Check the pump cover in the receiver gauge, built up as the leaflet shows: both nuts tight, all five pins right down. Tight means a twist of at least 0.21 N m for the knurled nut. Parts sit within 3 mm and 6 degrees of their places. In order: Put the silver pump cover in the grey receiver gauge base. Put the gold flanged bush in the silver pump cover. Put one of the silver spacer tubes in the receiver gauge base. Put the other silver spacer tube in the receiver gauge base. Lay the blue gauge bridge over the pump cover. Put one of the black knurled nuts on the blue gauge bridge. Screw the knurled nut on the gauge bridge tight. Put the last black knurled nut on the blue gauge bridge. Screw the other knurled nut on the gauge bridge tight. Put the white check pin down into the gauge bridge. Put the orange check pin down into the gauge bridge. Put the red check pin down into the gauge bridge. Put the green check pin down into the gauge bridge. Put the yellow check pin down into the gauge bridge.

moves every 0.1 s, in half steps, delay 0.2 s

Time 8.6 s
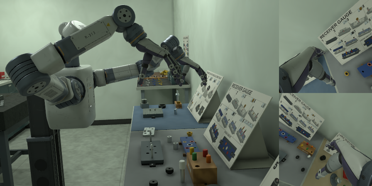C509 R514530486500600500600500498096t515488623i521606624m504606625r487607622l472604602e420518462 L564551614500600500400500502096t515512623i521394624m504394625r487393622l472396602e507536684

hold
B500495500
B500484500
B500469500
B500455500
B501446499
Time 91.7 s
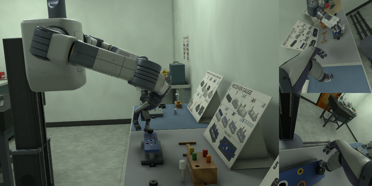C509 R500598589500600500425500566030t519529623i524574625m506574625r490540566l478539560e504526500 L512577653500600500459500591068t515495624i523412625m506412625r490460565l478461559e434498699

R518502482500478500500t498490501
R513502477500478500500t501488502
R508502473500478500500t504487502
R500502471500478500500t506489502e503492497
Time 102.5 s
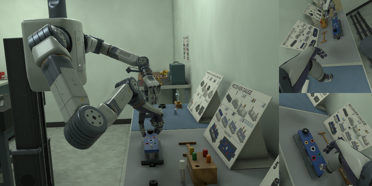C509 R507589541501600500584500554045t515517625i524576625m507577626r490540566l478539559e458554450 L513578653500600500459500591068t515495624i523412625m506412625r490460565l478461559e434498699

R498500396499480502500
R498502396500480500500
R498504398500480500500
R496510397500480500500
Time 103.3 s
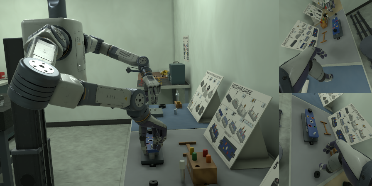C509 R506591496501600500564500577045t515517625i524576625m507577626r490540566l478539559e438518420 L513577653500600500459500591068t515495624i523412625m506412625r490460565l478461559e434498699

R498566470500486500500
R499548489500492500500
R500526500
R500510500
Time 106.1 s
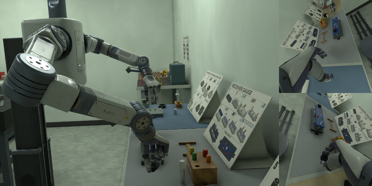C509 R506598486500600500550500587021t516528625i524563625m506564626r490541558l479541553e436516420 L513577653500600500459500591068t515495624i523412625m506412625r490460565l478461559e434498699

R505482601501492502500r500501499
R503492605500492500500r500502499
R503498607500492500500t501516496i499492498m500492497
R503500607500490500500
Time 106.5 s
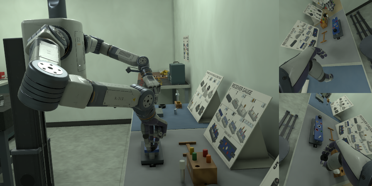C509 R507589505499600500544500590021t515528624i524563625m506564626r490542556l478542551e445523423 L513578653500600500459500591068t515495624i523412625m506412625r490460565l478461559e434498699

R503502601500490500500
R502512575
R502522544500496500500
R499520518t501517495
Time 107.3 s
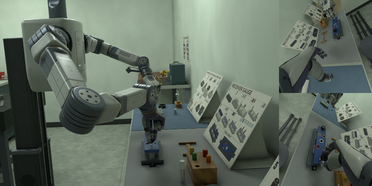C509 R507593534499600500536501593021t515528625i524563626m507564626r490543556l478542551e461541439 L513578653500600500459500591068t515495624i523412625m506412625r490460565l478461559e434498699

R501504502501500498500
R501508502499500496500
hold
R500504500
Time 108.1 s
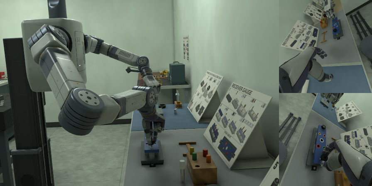C509 R508594534501600499536500593021t515528625i524563626m507564626r490543556l478542551e460541439 L513578653500600500459500591068t515495624i523412625m506412625r490460565l478461559e434498699

R500508500
R500510500
R500510500
R500508500
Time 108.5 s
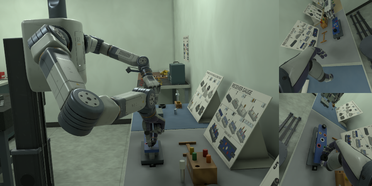C509 R508596534501600499536500593021t515528625i524563626m507564626r490543556l478542551e460542440 L513578653500600500459500591068t515495624i523412625m506412625r490460565l478461559e434498699

hold
Rt502519494i498491497m499490496
Rt502521494i498490497
Rt502523492i498489496m499488495
R500504500499506502500
R500504500499542502500e466536511
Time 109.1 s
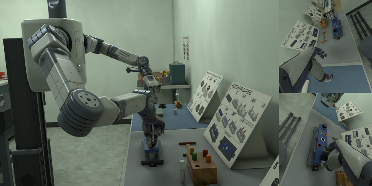C509 R508597534501600499536500593021t515528625i524563625m506564625r490543556l478542551e460542440 L513578653500600500459500591068t515495624i523412625m506412625r490460565l478461559e434498699

R501504498502580501500t502522493
R499502498502604501500
R500502500500610500500
R500504500500612500500
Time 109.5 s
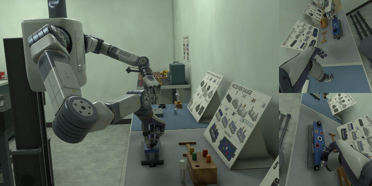C509 R508597534500600500561500579020t515528624i524563625m506564625r490543556l478542551e454549442 L513578653500600500459500591068t515495624i523412625m506412625r490460565l478461559e434498699

R501502498500616500500
R501502498498614499500
R500502500498610499500
R498502499498578501500
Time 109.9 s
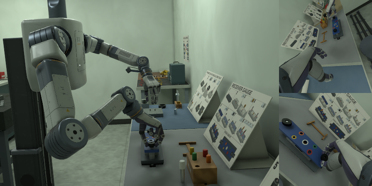C509 R508597534500600501600500510020t515528624i524563625m506564625r490543556l478542551e444567459 L513577653500600500459500591068t515495624i523412625m506412625r490460565l478461559e434498699

R498502499498534501500
hold
hold
R498502499500506500500t503519494i498491497m500490496
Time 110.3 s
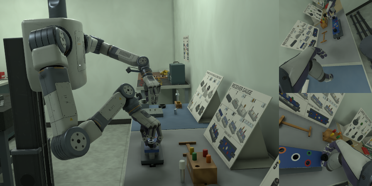C509 R508597534500600501590500456020t515528624i524563625m506564625r490543556l478542551e442576478 L513578653500600500459500591068t515495624i523412625m506412625r490460565l478461559e434498699

R498502499500510500500t501508498i499496499m500496498
R498502499500512500500t500499500i500501500m500501500
R498502499500512500500t499497500i500502500m500503500
Rt499495500i500504500m500504500
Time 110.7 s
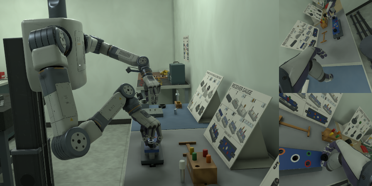C509 R508597534500600501588500453021t515528624i524564625m506564625r490543556l478542551e442576479 L513578653500600500459500591068t515495624i523412625m506412625r490460565l478461559e434498699

Rt500491500i500510500m500509500r500498504l500499503
Rt500494500i500510500
Ri500505500m500504500r500498507l501498506
R502498499r500500504l500499503
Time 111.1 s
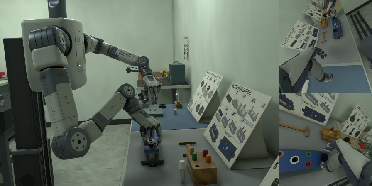C509 R508598534500600501586500448033t514522624i524570625m506570626r490543557l478541552e441577481 L513578653500600500459500591068t515495624i523412625m506412625r490460565l478461559e434498699

R515500492r500500504l500500503e512496493
R525500486l500500502e518494488
R526500497500490500500r500500502
R523500508500478500500t501503500r500500502
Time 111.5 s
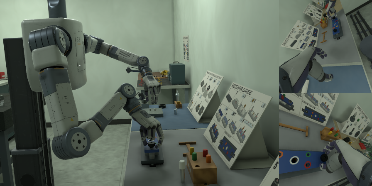C509 R509598533500600501586500449041t514519624i524575625m506574626r490541563l478540557e442576480 L513578653500600500459500591068t515495624i523412625m506412625r490460565l478461559e434498699

R526500511500472500500l501500501
R527500508500472500500t503509500r500499501
R527502499500472500500t502512499
R526502491501472498500t500513499l500499501
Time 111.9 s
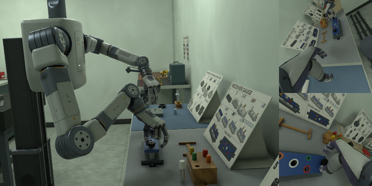C509 R513597534500600500592500460048t514511625i524575625m506574626r490541566l478540559e446575478 L512577653501600500459500591068t515495624i523412625m506412625r490460565l478461559e434498699

R517500484501472498500t497513499
R508500479500472500500t493510499
R500500479500470500500t491506499
R492502483500470500500t490500499e496476449
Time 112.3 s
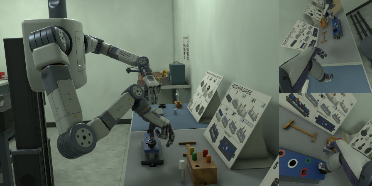C509 R518598534500600501598500480039t523521624i524575625m506574626r490540566l479539560e448572472 L513578653500600500459500591068t515495624i523412625m506412625r490460565l478461559e434498699

R484502489500470500500t492494500
R478502496500470500500t494491501
R474504505500470500500t497488502
R473504513500470500500t499487502
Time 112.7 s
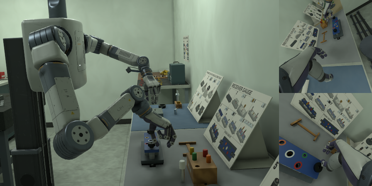C509 R517597531500600500600500500029t514531622i524575625m506574626r490540566l479539560e448568462 L513578653500600500459500591068t515495624i523412625m506412625r490460565l478461559e434498699

R478502521502472501500t503488502
R482500526502472501500t505491501
R487500530500472500500t508495501
R495500532500472500500t509499501
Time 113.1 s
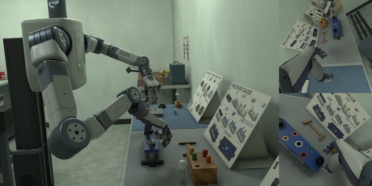C509 R513598532500600500598500522041t507519624i524575625m506574626r490540566l479539560e446565457 L513577652500600500459500591068t515495624i523412625m506412625r490460565l478461559e434498699

R504500530502472501500t509503500
R512500524502472499500t506506500
R516500517501472498500t504509500
R518500511500470500500t501511499
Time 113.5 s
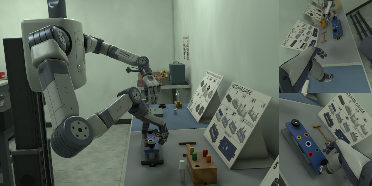C509 R511598538500600500591500541050t515510625i524575625m506574626r490540566l479539560e449563456 L512577653500600500459500591068t515495624i523412625m506412625r490460565l478461559e434498699

R520500504500470500500t498512499
R520500495500472500500t495511499
R515500485500472500500t492507499
R510500480501472498500t490503500
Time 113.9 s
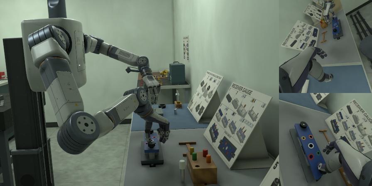C509 R514598542500600500580500560043t524517624i524575625m506574626r490540566l479539560e455560455 L512577653500600500459500591068t515495624i523412625m506412625r490460565l478461559e434498699

R500502477500472500500t489498500
R490504476500470500500t490493501
R480506482500470500500t492489502
R472506488499472502500t497486502
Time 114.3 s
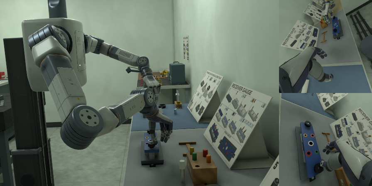C509 R516597540500600500567500575029t517531622i524575625m506574626r490540566l479539560e458554450 L513578653500600500459500591068t515495624i523412625m506412625r490460565l478461559e434498699

R470504496499472502500t501486502
R468502503502472501500t505489501
R470502512502470501500t507493501
R474500518500472500500t509498501
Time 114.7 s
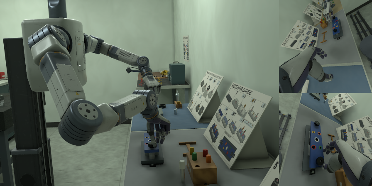C509 R512598537500600500550500587040t506520624i524575625m506574626r490540566l479539560e458550445 L513578652500600500459500591068t515495624i523412625m506412625r490460565l478461559e434498699

R483500522500472500500t508502500
R489500524499472502500t506506500e528494510
R498500522499472502500t503508500
R507500521500472500500t500510500
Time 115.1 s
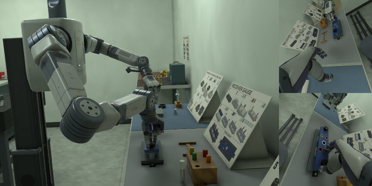C509 R506598540501600500530500595050t515510625i524575625m506574626r490540566l479539560e460548445 L513577652500600500459500591068t515495624i523412625m506412625r490460565l478461559e434498699

R512498516502472499500t498510499
R516498509501472498500t495511499
R520500502500472500500t492508499
R523500494500472500500t490504500
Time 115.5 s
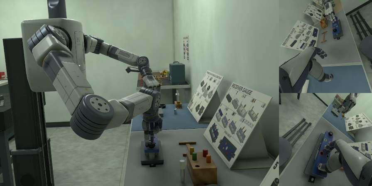C509 R506598544500600500509500600044t523516625i524575625m506574626r490540566l479539560e466547448 L512577653500600500459500591068t515495624i523412625m506412625r490460565l478461559e434498699

R517502484500470500500t488498500
R511504476500470500500t490493501
R502504471500472500500t493490501
R494504469500472500500t497487502
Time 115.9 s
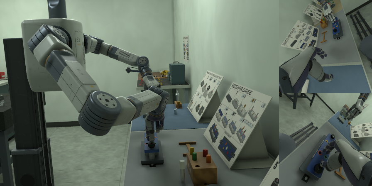C509 R509598544500600501488499599030t517530623i524575625m506574626r490540566l479539560e471546451 L513578653500600500459500591068t515495624i523412625m506412625r490460565l478461559e434498699

R485504473498472499500t501486502
R480504476498474501500t505488501
R489502472499484502500t509493501
R502500470t510498501
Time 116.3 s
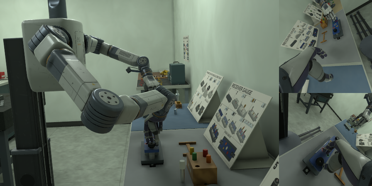C509 R508598539501600501468500595039t505520624i524575625m506574626r490540566l479539560e472544450 L513578653500600500459500591068t515495624i523412625m506412625r490460565l478461559e434498699

R506500479t505503500
Rt502505500
Rt500505500
hold
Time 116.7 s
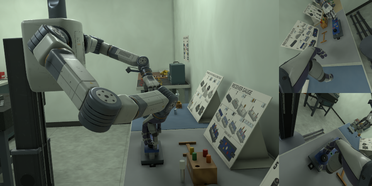C509 R507598534500600501461499592046t515514625i524575625m506574626r490540566l479539560e471543448 L513577653500600500459500591068t515495624i523412625m506412625r490460565l478461559e434498699

R499500504
R494500515
R489502524500498500500
R481502517500488500500
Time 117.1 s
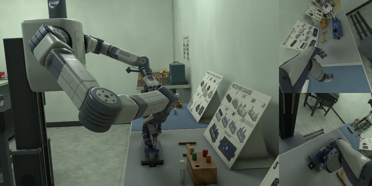C509 R507598534500600501461499592041t515519625i524575625m506574626r490540566l479539560e471543448 L513578653500600500459500591068t515495624i523412625m506412625r490460565l478461559e434498699

R475500507500478500500
R471500506500472500500t501506499
R472500511500470500500t501509499
R477500516500470500500t501512499
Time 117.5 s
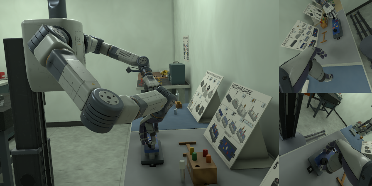C509 R504598536500600500454500589047t514513625i524575625m506574626r490540566l479539560e472544450 L513578652500600500459500591068t515495624i523412625m506412625r490460565l478461559e434498699

R484500518500472500500t499514499
R496500522502472501500t496514499
R505500520500470500500t494509499
R512500516500470500500t492505499
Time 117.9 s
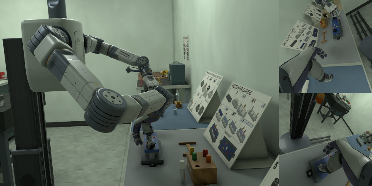C509 R499599538501600500437500578042t520518625i524575625m506574626r490540566l479539560e475544453 L512577652500600500459500591068t515495624i523412625m506412625r490460565l478461559e434498699

R517500507500470500500t492499500e531490530
R520500497500470500500t494495500
R520502489499472502500t496491501
R516502482499472502500t498489501
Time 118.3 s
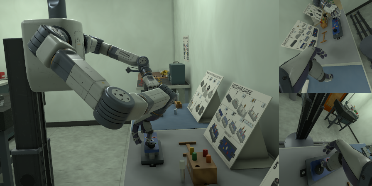C509 R501598542501600500422500562029t515530623i524575625m506574626r490540566l479539560e481544460 L513578653500600500459500591068t515495624i523412625m506412625r490460565l478461559e434498699

R513502475500472500500t501487502
R509502469500472500500t504487502
R500502469500472500500t506490501
R490502468498472499500t508495501
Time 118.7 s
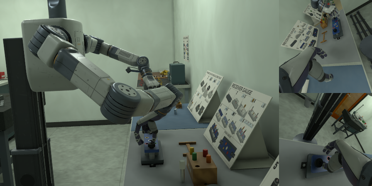C509 R504598539500600501410500545036t508524623i524575625m506574626r490540566l479539560e485542463 L513578653500600500459500591068t515495624i523412625m506412625r490460565l478461559e434498699

R483502472498472499500t509500501
R479502479499472502500t509504501
R477500485499472502500t507507500
R477500493499472502500t504510500
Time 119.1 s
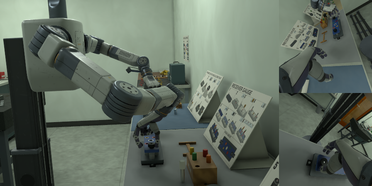C509 R503598533501600501403501525050t512510624i524575625m506574626r490540566l479539560e486540463 L513578653500600500459500591068t515495624i523412625m506412625r490460565l478461559e434498699

R477500502500472500500t501512499
R481500509500472500500t497510499
R485500515500470500500t494509499
R495500519500470500500t492506499e521492529
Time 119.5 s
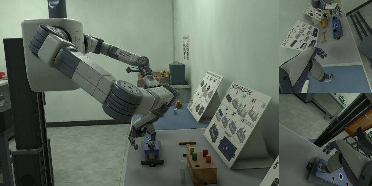C509 R499599531500600500400500505045t522515625i524575625m506574626r490540566l479539560e486540464 L513578652500600500459500591068t515495624i523412625m506412625r490460565l478461559e434498699

R505500520500470500500t490502500e529482531
R514500516500470500500t488496500e534472533
R521502512499470502500t489491501e534466533
R527504501499470502500t492487502e532464528
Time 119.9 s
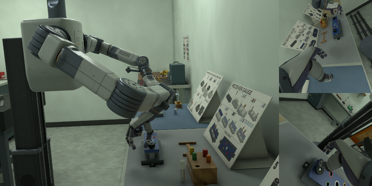C509 R497598533501600500401501484029t522531622i524575625m506574626r490540566l479539560e490538469 L512577652501600500459500591068t515495624i523412625m506412625r490460565l478461559e434498699

R529502494500472500500t497485502e523472521
R525502484500472500500t501486502e519472514
R524502482500474500500t504490501e520466510
R525500493500484500500t507495501e517476515
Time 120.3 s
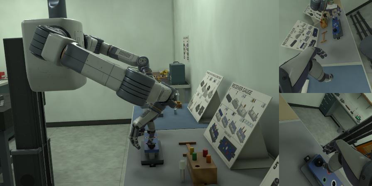C509 R501599535500600500407500463037t507523623i524575625m506574626r490540566l479539560e496532474 L513578653500600500459500591068t515495624i523412625m506412625r490460565l478461559e434498699

R527498506t507500501
R518498509t504504500
Rt502506500
hold
